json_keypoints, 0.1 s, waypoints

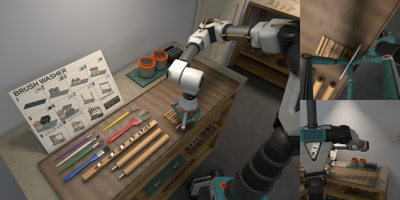R 371 -157 7, -1 0 -100, -71 70 0, 4, tips 0 -10 167, 6 5 167, -6 5 167. Base. Camera 532 499 851, 0 -70 -72, -100 -2 2
{"arm": {"points": [372.1, -156.5, 126.6, 379.9, -165.3, 6.5, 362.8, -148.7, 6.6], "thumb": [0.0, -9.6, 167.2], "index": [5.8, 4.8, 166.7], "middle": [-6.2, 4.7, 166.6]}, "base": [0.0, 0.0, 0.000]}

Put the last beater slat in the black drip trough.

{"arm": {"points": [372.1, -156.5, 126.7, 381.1, -166.5, 6.6, 361.5, -147.4, 6.7], "thumb": [0.0, -11.2, 167.0], "index": [7.6, 5.5, 166.5], "middle": [-7.8, 5.5, 166.4]}, "base": [-0.3, -0.5, -0.001]}
